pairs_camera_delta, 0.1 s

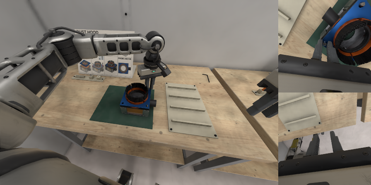R 348 55 264, 0 71 71, 99 12 -11, 30. L 52 -28 473, 0 71 71, -95 22 -22, 13. Base. Head 17 45. Camera 404, 0 -71 -71

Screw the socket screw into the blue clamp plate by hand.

L: position x=+0 y=-1 z=+0 rotation rx=+0.0 ry=-20.5 rz=-20.5 | base forward=+0 left=+0 turn_left=+0.0
